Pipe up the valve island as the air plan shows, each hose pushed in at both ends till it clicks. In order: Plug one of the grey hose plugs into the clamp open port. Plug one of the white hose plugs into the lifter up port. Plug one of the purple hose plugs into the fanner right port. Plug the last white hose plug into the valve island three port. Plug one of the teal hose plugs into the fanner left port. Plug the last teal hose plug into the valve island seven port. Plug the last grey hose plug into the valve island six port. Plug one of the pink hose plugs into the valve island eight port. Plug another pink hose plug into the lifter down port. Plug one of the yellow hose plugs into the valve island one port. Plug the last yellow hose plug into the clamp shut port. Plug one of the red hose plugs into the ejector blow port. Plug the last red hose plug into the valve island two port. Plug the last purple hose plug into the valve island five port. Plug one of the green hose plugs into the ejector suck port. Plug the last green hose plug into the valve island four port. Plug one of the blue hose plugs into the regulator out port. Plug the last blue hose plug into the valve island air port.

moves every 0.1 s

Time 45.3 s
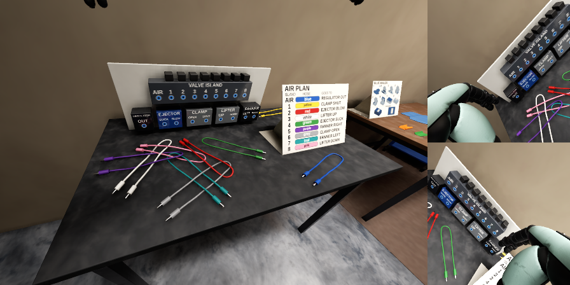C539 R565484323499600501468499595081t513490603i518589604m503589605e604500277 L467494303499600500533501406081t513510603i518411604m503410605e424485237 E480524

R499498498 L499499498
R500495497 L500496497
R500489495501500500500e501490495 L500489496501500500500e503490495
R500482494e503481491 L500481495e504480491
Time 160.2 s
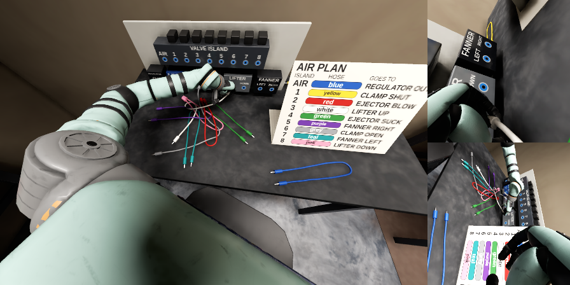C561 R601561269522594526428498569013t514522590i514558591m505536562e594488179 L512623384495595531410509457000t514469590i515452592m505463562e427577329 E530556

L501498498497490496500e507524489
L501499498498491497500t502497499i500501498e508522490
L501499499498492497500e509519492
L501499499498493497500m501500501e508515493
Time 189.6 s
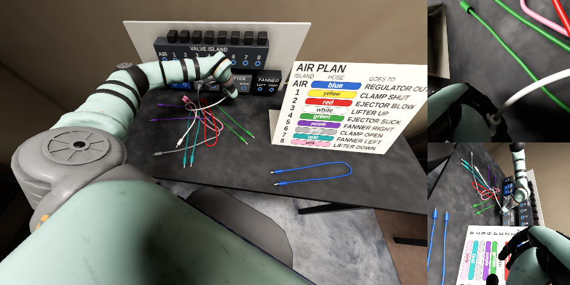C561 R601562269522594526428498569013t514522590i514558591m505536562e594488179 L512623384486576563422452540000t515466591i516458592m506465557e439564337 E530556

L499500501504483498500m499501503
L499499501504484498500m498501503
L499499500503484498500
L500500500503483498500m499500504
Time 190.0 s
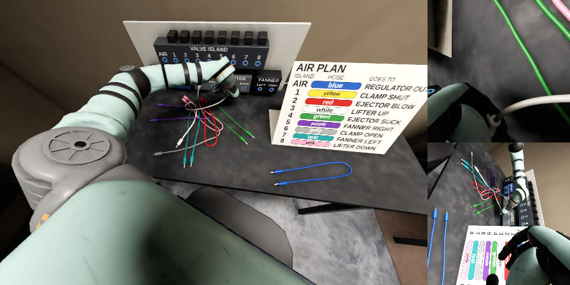C561 R601562269523594526428498569013t514522590i514558591m505536562e594488179 L512623385472574561413453516000t515466591i516459592m504466557e440566336 E530556

L500499501503484498500m500500504
L499499501503486499500m501499505
L499499500503487499500
L499499500502490499500m501499505
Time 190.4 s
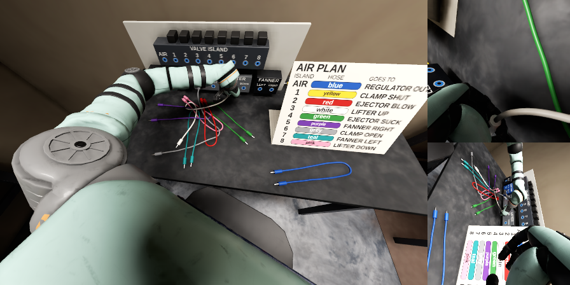C561 R601562269523594526428498569013t514522590i514558591m505536562e594488179 L511624386460572557411455494000t514466591i516458592m505466558e442568336 E530556

L499499500501493499500
hold
Li501505497m500502502
hold
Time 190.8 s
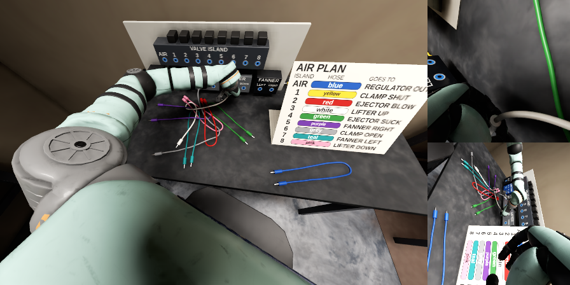C561 R601562269523594526428498569013t514522590i514558591m505536562e594488179 L511624386457572555411456488000t514466591i517458592m506466558e443568336 E530556

Lm500502501
Lm500501502
L500498499501499500500m500501503
L500498501503496497500m500500504
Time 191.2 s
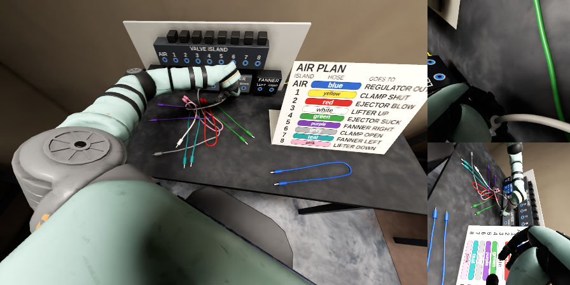C561 R601562269522594526428498569013t514522590i514558591m505536562e594488179 L511624386457572555411456488000t515466591i518459592m506467558e443568336 E530556

L500498502505494495500
L500497503505493494500e498502499
L500497503505493494500e499495502
L500498502505494495500e500488504
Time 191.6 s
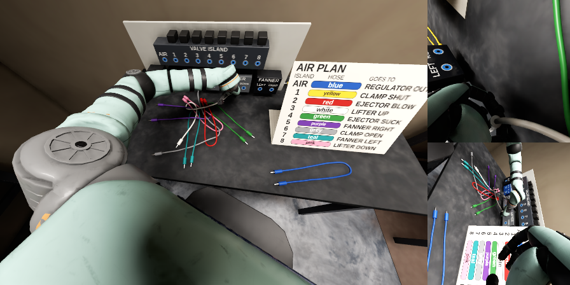C561 R601562269523594526428498569013t514522590i514558591m505536562e594488179 L511624387457571555410464477000t515466591i519459592m506467559e442568336 E530556

L499498501504495496500e501487504
Le502493502
L500498500
hold
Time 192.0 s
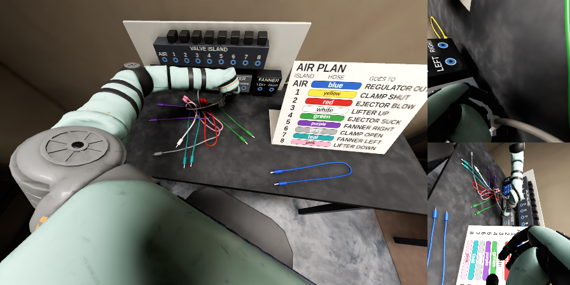C561 R601561269523594526428498569013t514522590i514558591m505536562e594488179 L511623388457571556410469470000t515466591i519459592m506467559e442565337 E530556

hold
L499498499
L497496499
L496495500
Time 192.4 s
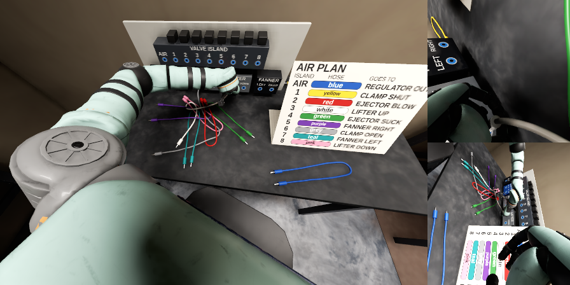C561 R601561269522594526428498569013t514522590i514558591m505536562e594488179 L511623388457571556410469470000t515466591i519459592m506467559e441564337 E530556

L498496501
L500498502
L501499504
L501499505
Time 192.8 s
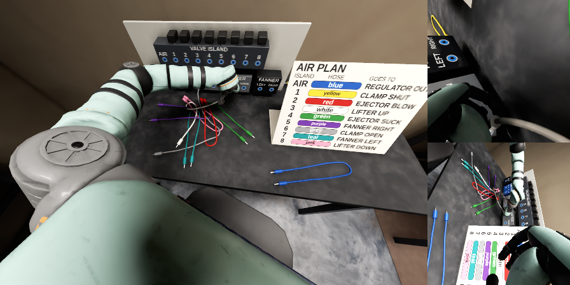C561 R601561269523594526428498569013t514522590i514558591m505536562e594488179 L511623390457571556410469470000t515466591i519459592m506467559e442564337 E530556

L500498503
hold
L500498501
hold
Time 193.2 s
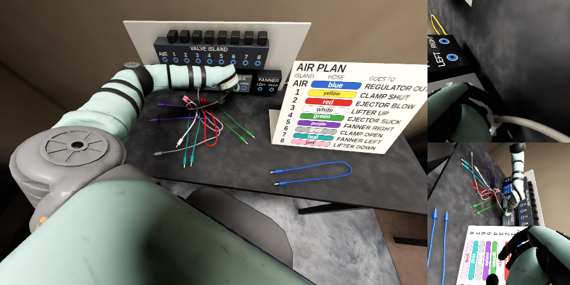C561 R601561269523594526428498569013t514522590i514558591m505536562e594488179 L511622390457571556410469470000t515466591i519459592m506467559e442564338 E530556

hold
hold
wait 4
L500499502
L500499503
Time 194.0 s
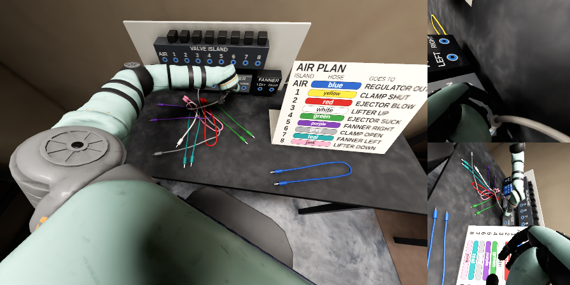C561 R601561269523594526428498569013t514522590i514558591m505536562e594488180 L511623391457571556410469470000t515466591i519459592m506467559e442564338 E530556

L501499504
L501499505
L501499505
L500498505
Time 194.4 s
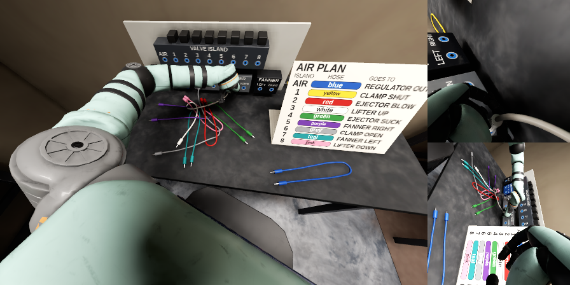C561 R601561269523594526428498569013t514522590i514558591m505536562e594488180 L511623392457571556410469470000t515466591i519459592m506468559e443565338 E530556

L500498505
hold
hold
hold
hold
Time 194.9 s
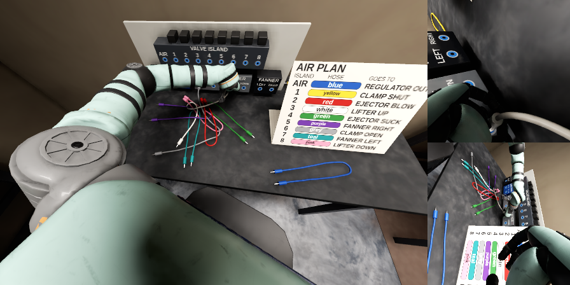C561 R601561269523594526428498569013t514522590i514558591m505536562e594488180 L512623393457571556410469470000t515466591i519459592m506468559e444565338 E530556

L500499503
L500499504
L500499505
L500499506
L500498507
